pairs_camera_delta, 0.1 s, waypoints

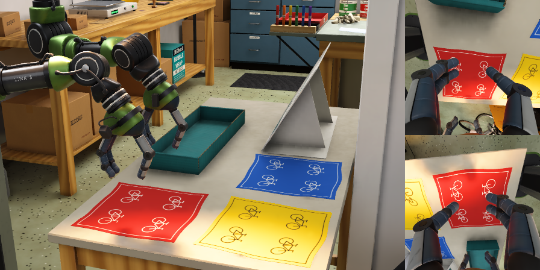R -166 78 1244, 1 94 33, -95 -9 30, 49, tips 0 -34 145, 12 32 147, -12 33 146. L -100 16 1419, 1 94 33, 95 10 -30, 50, tips 0 34 145, 12 -33 147, -12 -33 147. Base. Camera 621, -1 -94 -34

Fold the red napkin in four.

R: position x=+0 y=+5 z=+1 rotation rx=+0.0 ry=+0.3 rz=+0.0 grip=+1 thumb thumb_x=+0 thumb_y=+0 thumb_z=+0 index index_x=+0 index_y=+0 index_z=+0 middle middle_x=+0 middle_y=+0 middle_z=+0 | L: position x=+0 y=+4 z=+0 rotation rx=+0.0 ry=+0.6 rz=-0.1 grip=+1 thumb thumb_x=+0 thumb_y=+0 thumb_z=+0 index index_x=+0 index_y=+0 index_z=+0 middle middle_x=+0 middle_y=-1 middle_z=+0 | base forward=+0 left=+0 turn_left=+0.0
